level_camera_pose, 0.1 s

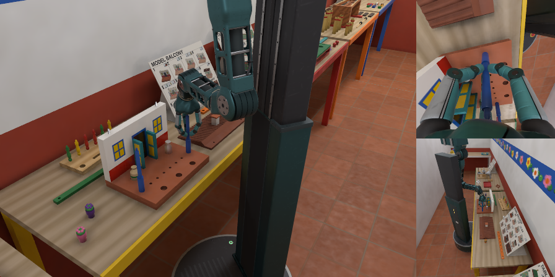R -74 652 1102, 1 100 -2, 26 -2 -97, 9, tips 0 -13 153, 11 7 153, -11 6 153. Base. Camera 774, 0 53 85, 100 0 0
R481663526501600498526498403009t500500500i500500500m500500500 B500500500

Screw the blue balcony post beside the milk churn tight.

R481663526500600498522498402000t500509495i490494494m511494493
